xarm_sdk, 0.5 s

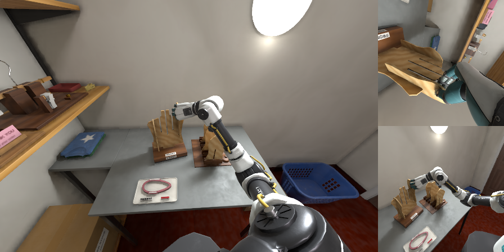R 593 -330 332, 87 -21 -45, 17 98 -12, 1, tips 15 40 124, 21 56 126, 5 55 125, -12 53 121, -27 51 110. Base. Head -33 36. Camera 79 -53 696, 66 -44 -61, -54 -84 1
arm.set_servo_cartesian([592.8, -330.0, 331.9, -165.3, 62.2, -177.0])
arm.set_gripper_position(7)
arm.move_thumb(15.5, 39.7, 124.4)
arm.move_index(21.1, 56.3, 125.5)
arm.move_middle(4.5, 54.7, 125.4)
arm.move_ring(-12.3, 52.7, 120.9)
arm.move_little(-27.1, 51.4, 109.6)
base.move(0.0, 0.0, 0.0)
head.move(-33.0, 36.0)

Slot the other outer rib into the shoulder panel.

arm.set_servo_cartesian([591.3, -330.5, 315.9, -165.3, 62.3, -176.9])
arm.set_gripper_position(0)
arm.move_thumb(14.0, 55.9, 118.3)
arm.move_index(20.3, 45.6, 121.5)
arm.move_middle(4.7, 50.4, 123.5)
arm.move_ring(-12.6, 50.4, 119.9)
arm.move_little(-27.1, 52.0, 109.6)
base.move(-0.1, 0.0, 0.0)
